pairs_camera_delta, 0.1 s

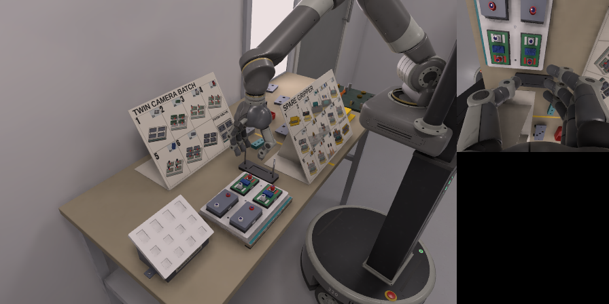R 77 -8 1015, -1 81 59, -80 -35 48, 46, tips 0 -36 176, 30 34 178, 0 33 178, -30 34 178. Base. Camera 739, 0 -81 -59

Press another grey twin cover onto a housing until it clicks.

position x=+9 y=-36 z=+39 rotation rx=+0.0 ry=+0.0 rz=-0.6 grip=+1 thumb thumb_x=+0 thumb_y=+0 thumb_z=-1 index index_x=+0 index_y=+0 index_z=+0 middle middle_x=+0 middle_y=+0 middle_z=+0 ring ring_x=+0 ring_y=+1 ring_z=+0 | base forward=+0 left=+0 turn_left=+0.0
